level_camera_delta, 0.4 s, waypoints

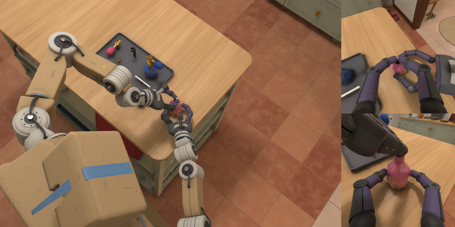R 83 1261 588, -13 34 93, 99 0 14, 48, tips 0 -32 146, 0 33 146. L 79 1198 593, 71 64 30, 40 -1 -92, 1, tips 0 8 145, 0 -9 146. Base. Camera 1298, 5 91 41, 100 -5 0

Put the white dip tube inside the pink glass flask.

R500500500500499499485t500517495i500475493 L497485502500499500505t500503500i500496501 B500499500
